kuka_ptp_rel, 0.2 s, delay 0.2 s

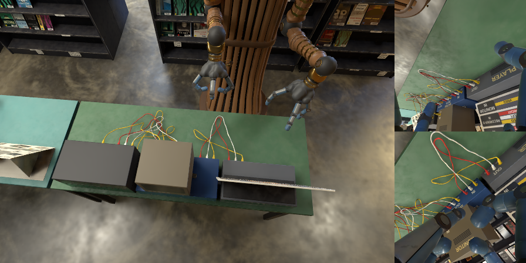R joints 7 -25 -18 143 -11 -85 4, 463 -170 1068, 55 0 -84, 84 1 55, 15, tips 0 0 179, 34 0 132, 0 34 132, -34 0 132. L joints 17 -15 -6 130 22 -103 -102, 467 196 1006, 25 -35 -90, 18 93 -31, 159, tips 0 90 179, 146 0 158, 0 -89 179, -146 0 158. Torso joints 588. Base. Camera 1105 -147 2061, -41 -7 -91, -11 99 -3

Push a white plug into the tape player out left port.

R: GRIP(14.4)
L: PTP_REL {A1 -2.19, A2 -3.02, A3 3.58, A4 3.28, A5 0.89, A6 2.64, A7 -1.41}
L: GRIP(195.4)
L: SET_thumb({thumb_x 0.0, thumb_y 2.8, thumb_z 0.0})
L: SET_middle({middle_x 0.0, middle_y -2.9, middle_z 0.1})
